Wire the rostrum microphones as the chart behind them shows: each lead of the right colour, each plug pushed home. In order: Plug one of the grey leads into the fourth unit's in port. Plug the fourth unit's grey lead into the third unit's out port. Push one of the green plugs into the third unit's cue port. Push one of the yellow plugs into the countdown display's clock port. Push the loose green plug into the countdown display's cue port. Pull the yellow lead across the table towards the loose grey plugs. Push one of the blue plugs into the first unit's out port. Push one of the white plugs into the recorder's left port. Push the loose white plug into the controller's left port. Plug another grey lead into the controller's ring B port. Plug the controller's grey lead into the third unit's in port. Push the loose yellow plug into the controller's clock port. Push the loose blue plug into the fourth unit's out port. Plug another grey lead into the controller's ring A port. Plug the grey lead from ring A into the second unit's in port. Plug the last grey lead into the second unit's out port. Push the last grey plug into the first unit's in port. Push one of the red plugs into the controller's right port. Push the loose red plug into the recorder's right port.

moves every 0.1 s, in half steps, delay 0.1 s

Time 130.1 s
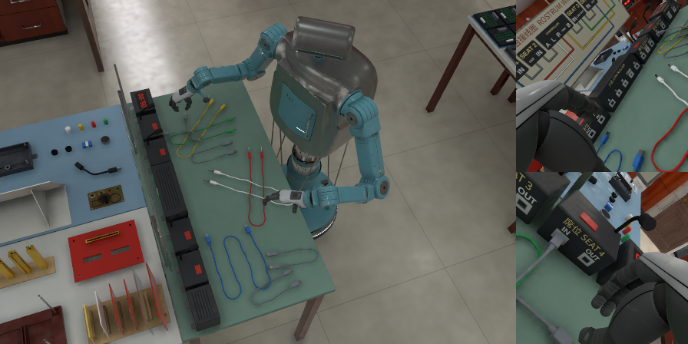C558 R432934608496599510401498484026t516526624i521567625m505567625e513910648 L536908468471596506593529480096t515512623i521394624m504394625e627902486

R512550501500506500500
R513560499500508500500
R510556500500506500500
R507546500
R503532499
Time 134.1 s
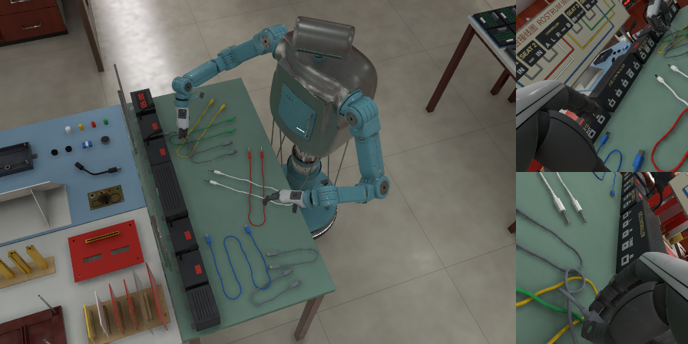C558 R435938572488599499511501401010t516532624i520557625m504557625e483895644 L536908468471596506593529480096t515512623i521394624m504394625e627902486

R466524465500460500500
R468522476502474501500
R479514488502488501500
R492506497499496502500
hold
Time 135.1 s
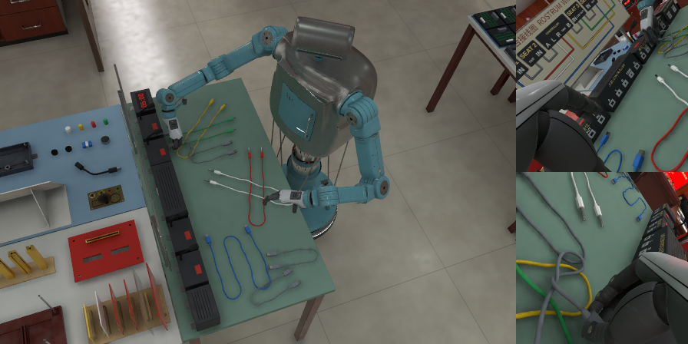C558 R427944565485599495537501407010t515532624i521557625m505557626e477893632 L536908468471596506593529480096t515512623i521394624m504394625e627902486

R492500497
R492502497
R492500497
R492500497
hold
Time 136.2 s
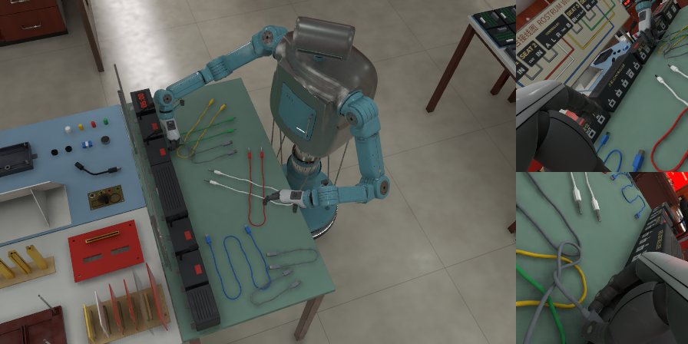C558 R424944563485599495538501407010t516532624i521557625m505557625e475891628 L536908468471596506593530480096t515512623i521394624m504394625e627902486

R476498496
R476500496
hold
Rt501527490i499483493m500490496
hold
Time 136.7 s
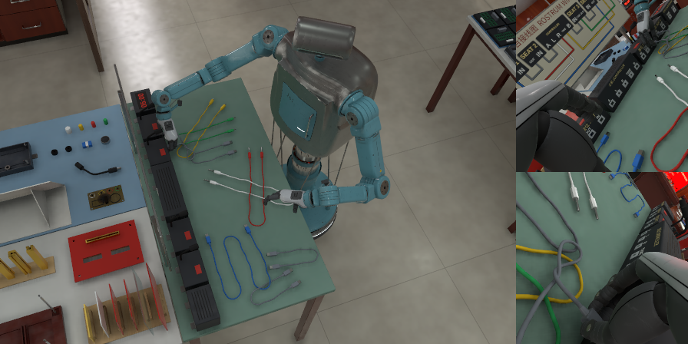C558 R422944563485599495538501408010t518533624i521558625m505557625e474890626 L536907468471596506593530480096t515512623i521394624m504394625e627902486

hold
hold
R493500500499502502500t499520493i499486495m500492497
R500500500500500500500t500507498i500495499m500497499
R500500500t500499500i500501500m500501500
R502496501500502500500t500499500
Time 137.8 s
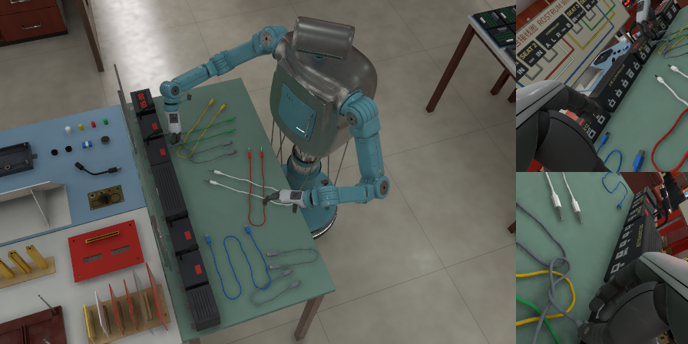C558 R429933567482598499512501401023t518527624i521565625m505565626e481894642 L536908468471596506593530480096t515512623i521394624m504394625e627902486

R531492521498554503500t497498500m500503500
R520496514499534502500
hold
hold
hold
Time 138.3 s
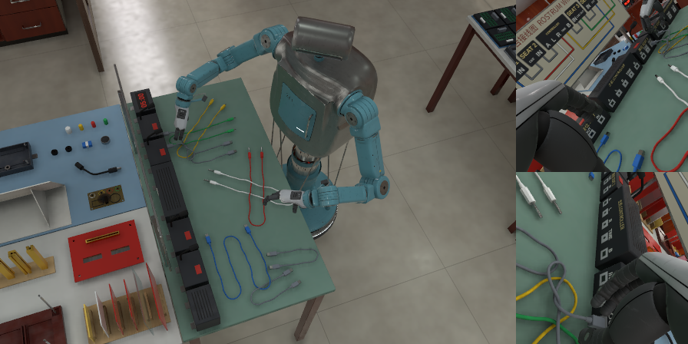C558 R433932571480598503486500401027t515525624i521567626m505568626e487896649 L536908468471596506593529480096t515512623i521394624m504394625e627902486

hold
Rt499496501i499506501m500497497
Rt500485502i498518502m500484486
Rt500472501i496529500m501479469
Rt500469498i495528497m501481459
Rt500476497i496521496m502491465
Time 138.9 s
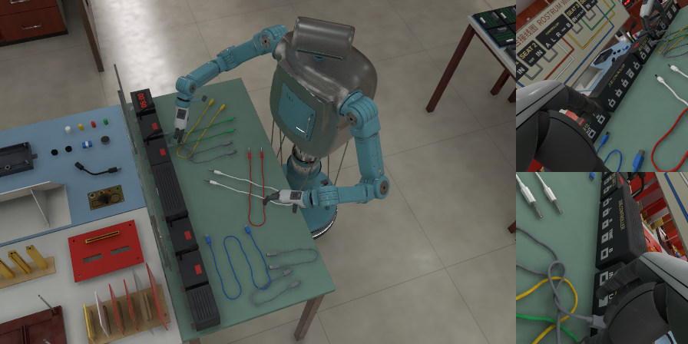C558 R433932571481598503486500401055t515501626i518595627m505546595e486896649 L536908468471596506593529480096t515512623i521394624m504394625e627902486

Rm501497483
Rm500499494
Rm500500497
R502500501500504500500t500506501i499497501m500501497
R510502510501524503500t500512501i499492501
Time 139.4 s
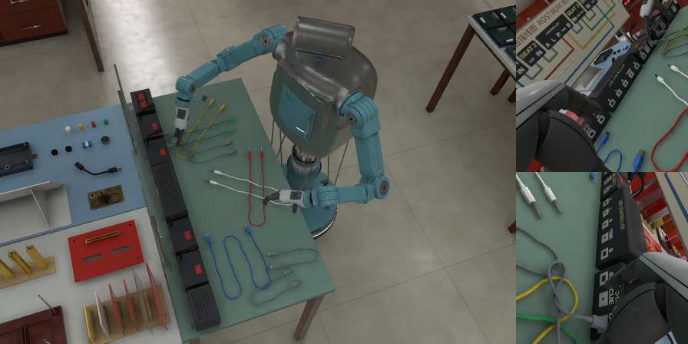C558 R433932571481598503485500401070t515489623i515605624m506543575e487896649 L536908468471596506593529480096t515512623i521394624m504394625e627902486

R520502516501544503500t500514500i500489501e543528508
R521502519501554506500t500512496i500488501
R516502518501558506500t500511490i500487492
R510502517502558504500t501512484i500487487
R507502514502556504500t501510486i501489483
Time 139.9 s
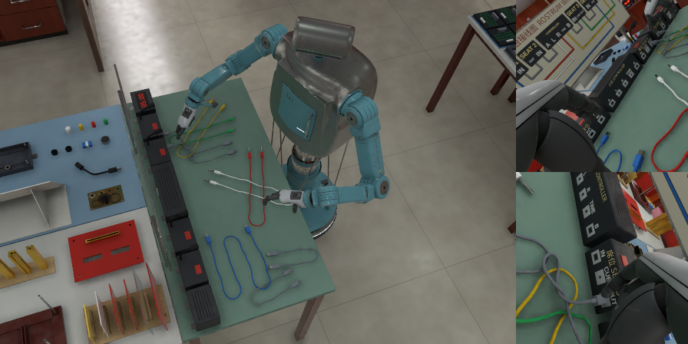C558 R437933576481597513442499419038t516511615i515583619m506544574e498904648 L536908468471596506593529480096t515512623i521394624m504394625e627902486

R503504514504556505500t501511491i502491489
R501504513504556505500t501511497i502490495
R497502512505556503500i501490499
R495502511505556503500t500504499i500498499m500500499
R490502510505558503500t499497500i500498500m500499500
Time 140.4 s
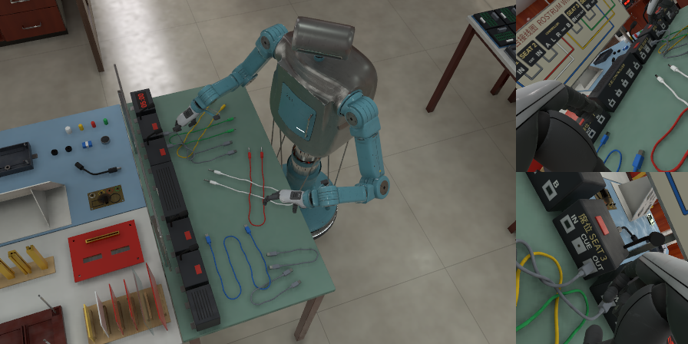C558 R437933580487596524409498459017t517524607i517569608m506544574e504911635 L536908468471596506593529480096t515512623i521394624m504394625e627902486

R489502509506558502500t500499500i500498500m500499500
R489502509506556502500
R486504510506554502500t500504500
R485504511506556502500t500505498i501494498m500501499
R483502510506556502500t500502500i500499500m500501500
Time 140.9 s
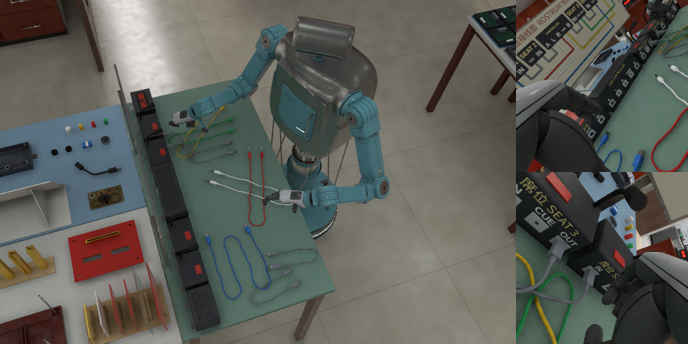C558 R434934583501595531401497511015t517526606i517567607m506543574e503911619 L536908468471596506593529480096t515512623i521394624m504394625e627902486

R482502509506556499500t500502499i500497499m500500499
R482502509506552499500t500499501i499503501m500500501
R488500507504532501500
hold
R500500500500502500500i500501500
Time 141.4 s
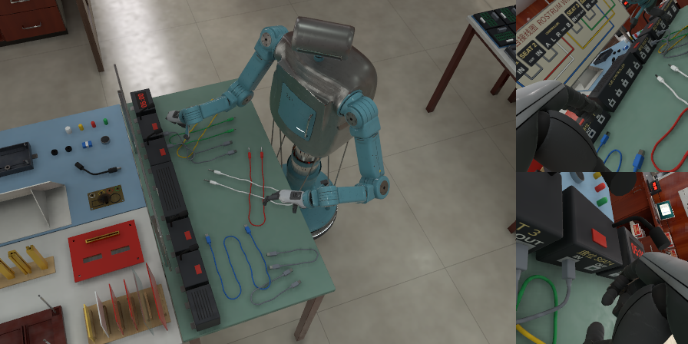C558 R431934585512594532411496545015t517526607i517568608m506543574e498908608 L536908468471596506593529480096t515512623i521394624m504394625e627902486

hold
hold
B500501499
B500505495
B500514487
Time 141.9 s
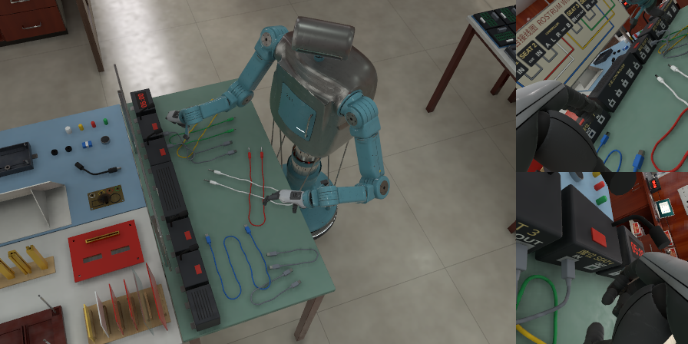C558 R432934585513594532411497545015t517526607i517568608m506543574e499908607 L535908468471596506593529479096t515512623i521394624m504394625e627902485

B501523477
B501532468
B502541460
B502548453
B503554447
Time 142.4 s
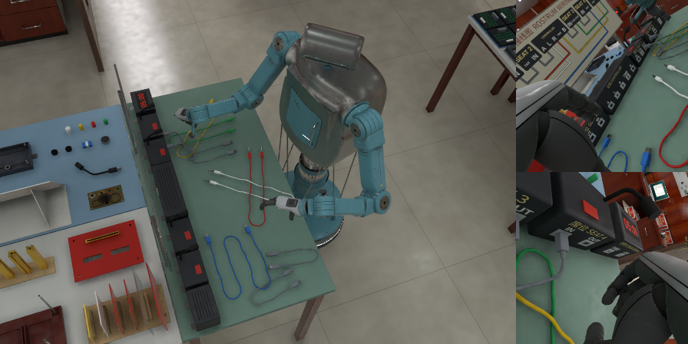C558 R444934589517594530418497557015t517526607i517568608m506543574e514908602 L531908459472596510590529467096t515512623i521394624m504394625e624902464

B503559442
B504563438
R500500500 B504566435
B505567434
B505566434
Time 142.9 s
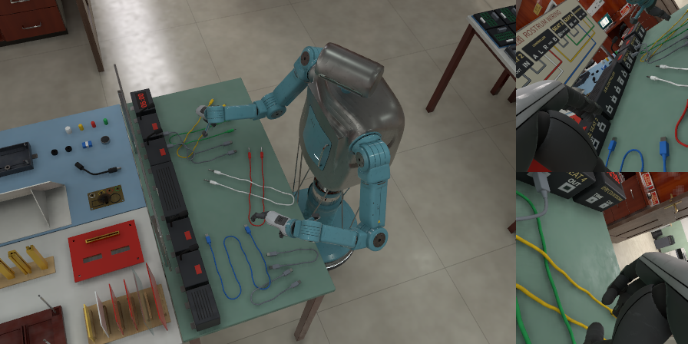C558 R468934591523594525434497575015t517526607i517568608m506543574e539908587 L521908443476596517579529446096t515512623i521394624m504394625e612902426

B504565436
B504562439
B504557443
B503552448
B502545455
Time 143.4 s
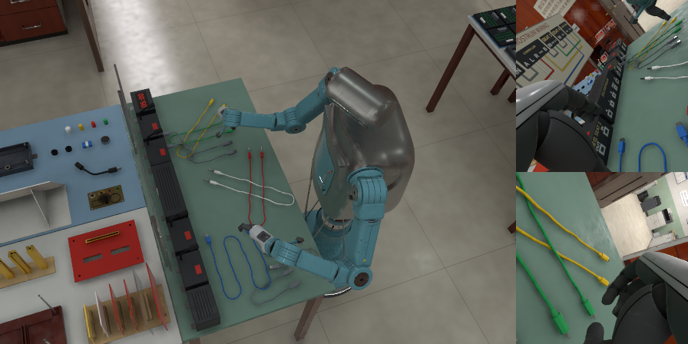C558 R490934587528594519453497588015t517526607i517568608m506543574e558908567 L508908431480596522565529430096t515512623i521394624m504394625e593902394

B501538462
B501529471
B501520480
B500511489
hold
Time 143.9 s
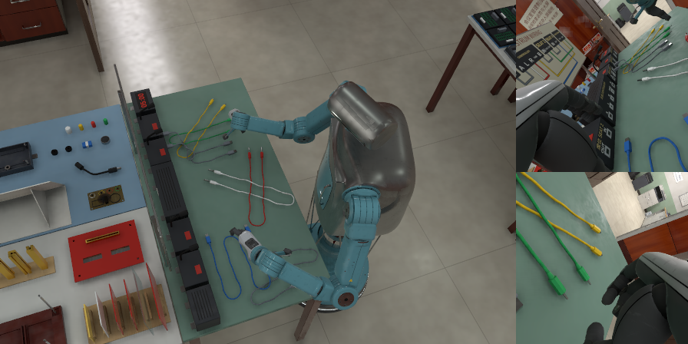C558 R499934584530594516462496592015t517526607i517568608m506543574e565908558 L501908427483596524557529423096t515512623i521394624m504394625e582902382

hold
hold
hold
hold
hold
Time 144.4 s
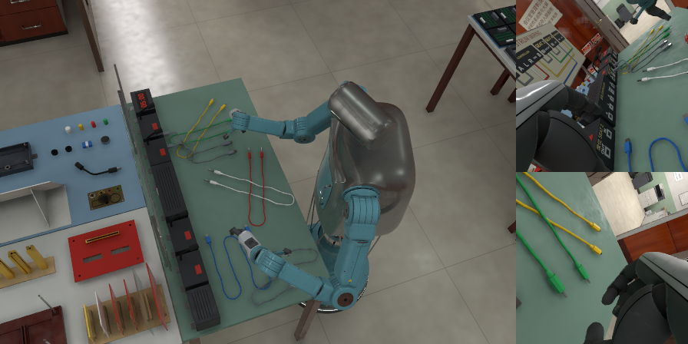C558 R499934584530594516462497592015t517526607i517568608m506543574e565908558 L501908428482596524557529423096t515512623i521394624m504394625e582902382

hold
R473508518
R449518536500498500500
R440520542
R446518536500498500500
R468510522
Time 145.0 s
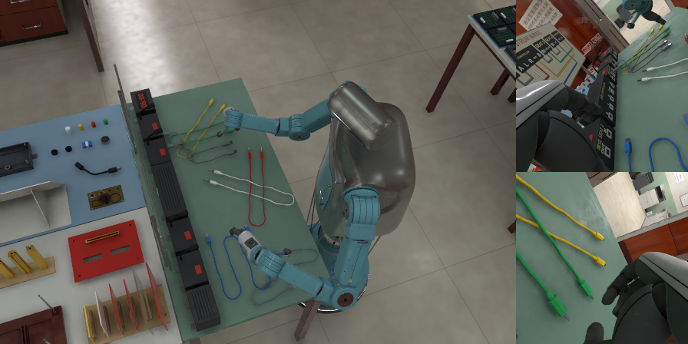C558 R489938591531594516461497592015t517526607i517568608m506543574e556902560 L501908428482596524557529423096t515512623i521394624m504394625e582902382

hold
R497500501
hold
hold
R503526495t500503500i500497500
R505550489500502500500t500503499i500498499m500500499
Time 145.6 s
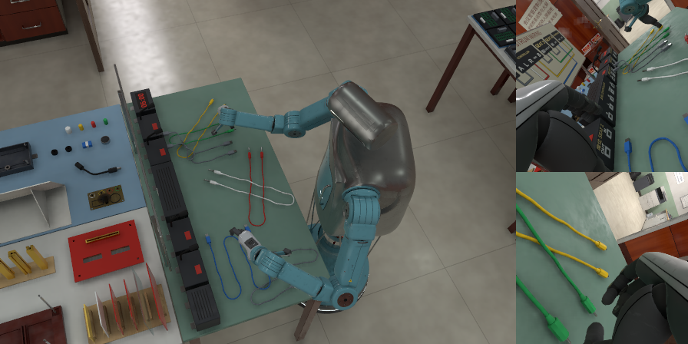C558 R486939593530594517461496592015t517526607i517568608m506543574e555901560 L501908428482596524557529423096t515512623i521394624m504394625e582902382

R506560487500504500500i500498500m500500499
R504556491i500498499
R503546495t501504498i501495498m500500497
R501532498t500499500i500499500m500500501
R500516500i500501501
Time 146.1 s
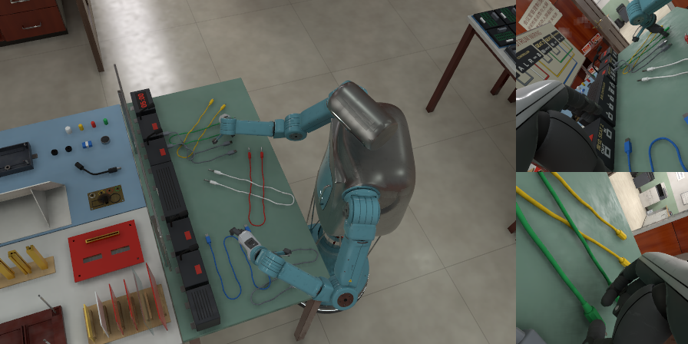C558 R488953591531594516463497593008t517530605i518563606m506543572e555902557 L501908428482596524557529423096t515512623i521394624m504394625e582902382

hold
hold
Rt501503501i500496501
hold
R503502499500502500500t501504501
Rt500503500i500495500
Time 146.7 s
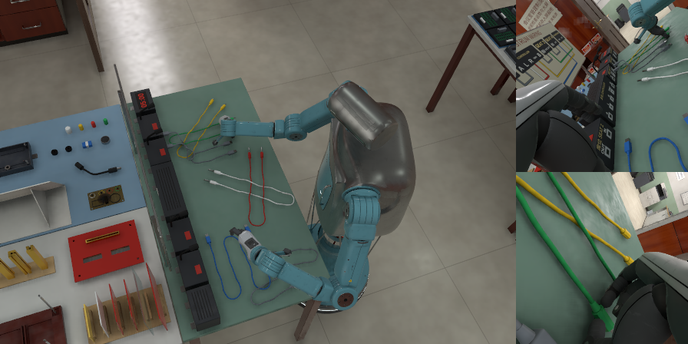C558 R487953591530594516463496593007t517531606i518561608m506543574e555902557 L501908428482596524557529423096t515512623i521394624m504394625e582902382

Rt500503500i500495500
R500504500
Rt500499500i500499500
Rt501502498i501497498m500500498
R501490498498494499500t501507496i501493496m500500497
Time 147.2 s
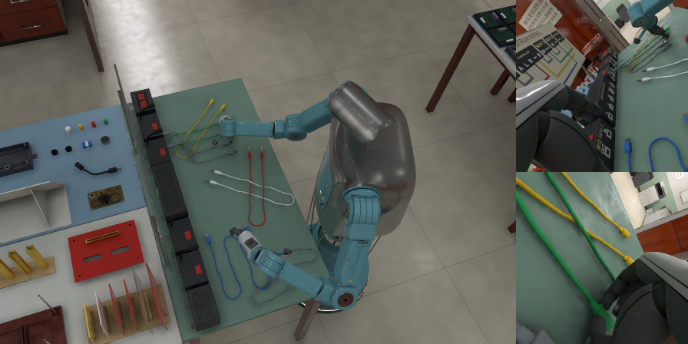C558 R488953591530594516463496593003t517533606i518558608m506543574e555902557 L501908428482596524557529423096t515512623i521394624m504394625e582902382

R501462498498484499500t502513493i502488493m500500497
R504444501497472501500t501511495i502490494m500500497
R507448500496458499500t501508496i502491495m500500497e545518540
R508460498494448498500t501509495i502490494m500500497e550516551
R509472497492444497500t501511494i502489493m500500497
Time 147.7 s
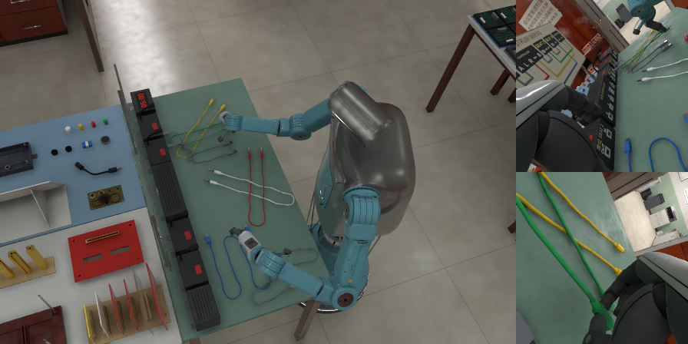C558 R488943591526594521441499581001t518535605i519557607m506543569e565906564 L501908428482596524557530423096t515512623i521394624m504394625e582902382

R512478496492446497500i503488493m500500497
R512482496494446498500t501513494i503486493m500500497
R511486498495446497500m500500497
R511490498493446495500i503486492m500500497
R511490498495446494500
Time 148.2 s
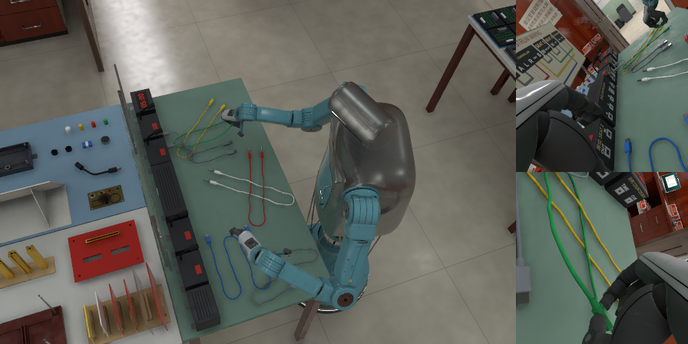C558 R491938590517595527409504542001t518535606i518557608m507544565e577908576 L501908428482596524557530423096t515512623i521394624m504394625e582902382

R513490499496446495500i503488492m500501498
R513492499496446495500i503486491
R514494497495446494500m500501499
R512494496496446495500
R511494498496446495500
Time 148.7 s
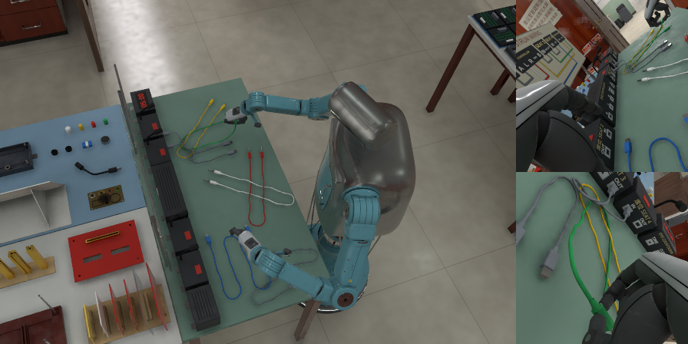C558 R494936589507595530401510492001t519535606i519557608m507545562e584903588 L501908428482596524557530423096t515512623i521394624m504394625e582902382

R511494498497446493500
R513494499498446492500
R513496499500446493500t500512494i502488492
R511496498499446494500t500510495i502489493
R512496496499446494500t500509496i501490494
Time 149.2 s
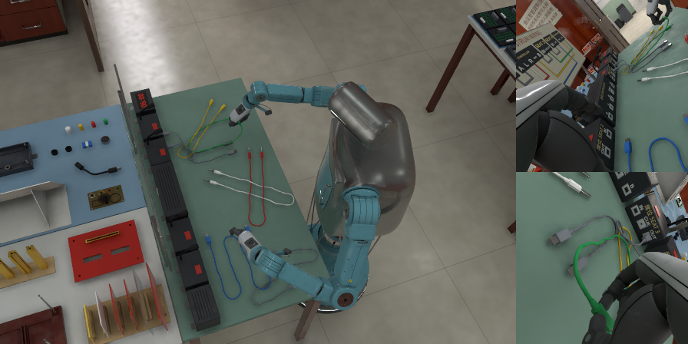C558 R497935589498595531418515445001t518535606i522556608m507545562e586895598 L501908428482596524557529423096t515512623i521394624m504394625e582902382

R514498497502446494500t501506497i498492495
R513498499502446494500t501505498i500494496
R513498499502446494500
R508498498503456495500
Ri501493496
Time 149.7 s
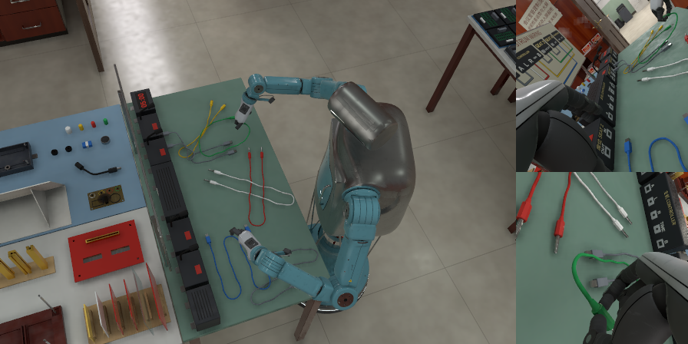C558 R500934588488595528455520413002t518535606i519557608m507545562e583889603 L501908428482596524557529423096t515512623i521394624m504394625e582902382

R501500498
R501500498498500499500
hold
R499500502500500500500
hold
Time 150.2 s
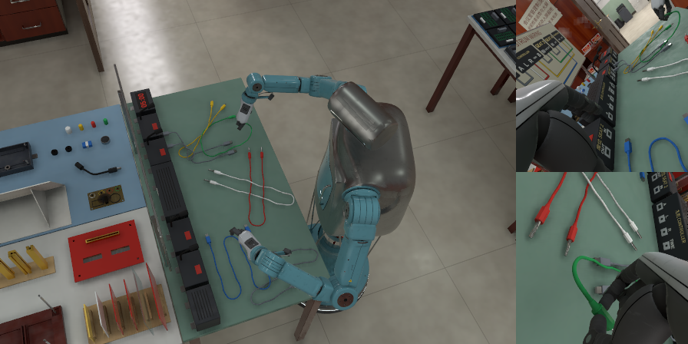C558 R500934588487595528460521411002t518534606i519557608m507545562e583889603 L501908428482596524557529423096t515512623i521394624m504394625e582902382

B500498503
B500492511
B500483523
B501474535
B501466546
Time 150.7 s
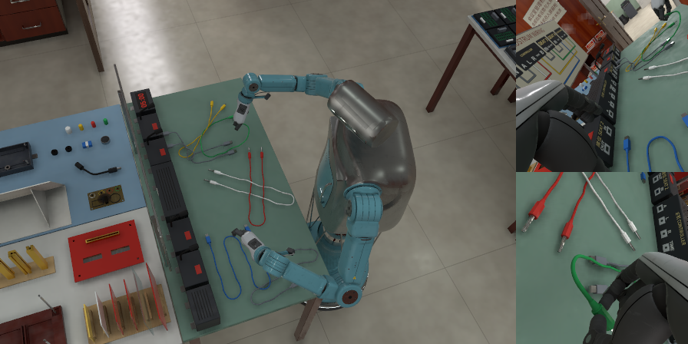C558 R494934587485595528465521409002t518534606i519557608m507545562e575889608 L506908427481596523562530427096t515512623i521394624m504394625e589902387

B502460556
B502455563
R500500500 B503451568
B503448572
B503447575
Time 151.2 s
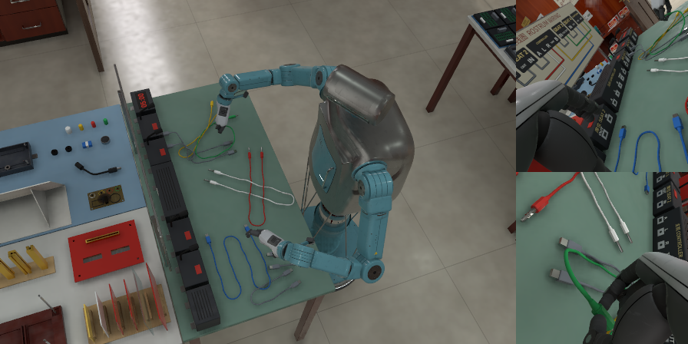C558 R471934581479595523489521403002t518534606i519557608m507545562e545889621 L522908429476596517578530445096t515512623i521394624m504394625e613902411

B503447574
B503449572
B503452568
B503456561
B502462553
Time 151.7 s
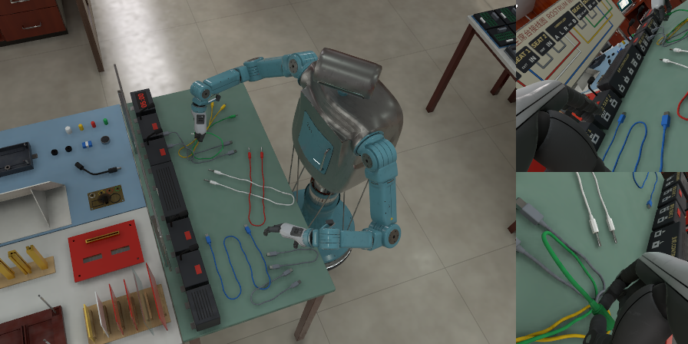C558 R448934568474595516516521403002t518534606i519557608m507545562e509889626 L538908435472596510590530468096t515512623i521394624m504394625e630902442

B501469544
B501476533
B500485522
B500493510
hold
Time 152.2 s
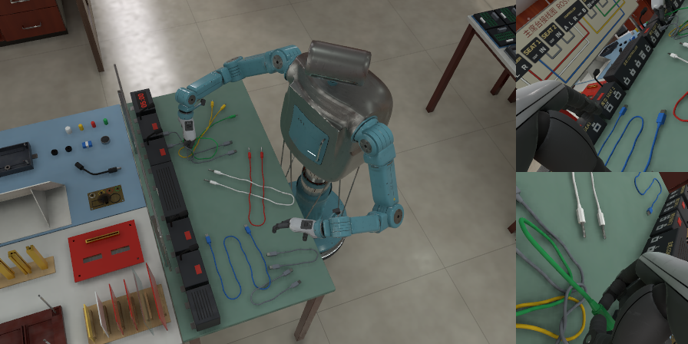C558 R440934561472595513526521406002t518534606i519557608m507545562e493889626 L544908439471596507593529478096t515512623i521394624m504394625e635902456

hold
hold
hold
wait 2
R498504499
R488522492500496500500
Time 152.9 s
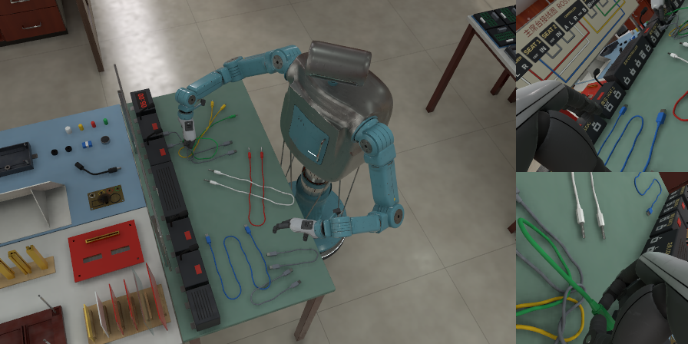C558 R440934561472595513526521406002t518534606i519557608m507545562e494889626 L544908439471596507593529478096t515512623i521394624m504394625e635902456

R475540483501494498500
R464552478501492498500i502492495
R460554477498492499500t501507497i502490494
R465542484t501509496i502489493
R476526489500498500500t501510496i501488493
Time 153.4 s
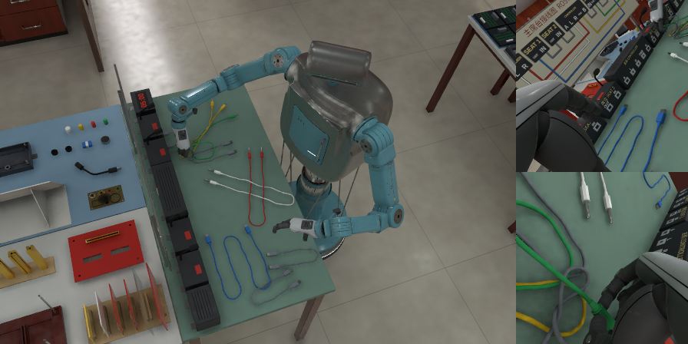C558 R431946556473596511532520407002t518534606i520557608m507545562e490892614 L544908439471596507593529478096t515512623i521394624m504394625e635902456

R489512495t502512495i501487492
R497504498t502511495i499488492
Rt503506498i498492495
Rt503505499i500493496
hold
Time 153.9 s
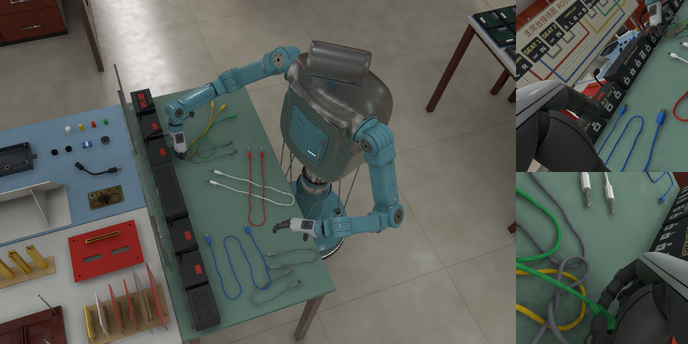C558 R430948555473595511533520408002t518534606i520556608m507545562e489892612 L544908439471596507593529478096t515512623i521394624m504394625e635902456

R497500501502508501500
R496500499502522501500t501506497i500494496
R494500498502524501500
R495500497
R495500497
